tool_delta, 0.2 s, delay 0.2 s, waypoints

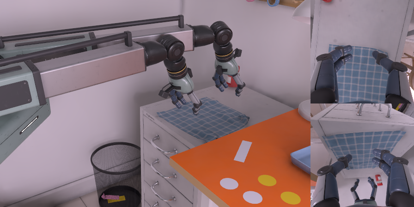R 109 526 1064, 26 91 31, -66 -7 75, 47, tips 0 -33 146, 12 32 146, -12 31 147. L 275 526 1207, 27 92 28, 65 4 -76, 47, tips 0 32 146, 12 -31 146, -12 -32 147. Camera 1271, 0 44 90, 100 0 0

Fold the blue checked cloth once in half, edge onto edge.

R504504533500500501501t500500500i500501500m500501500 L480501527497494512501t500500500i500500500m500500500
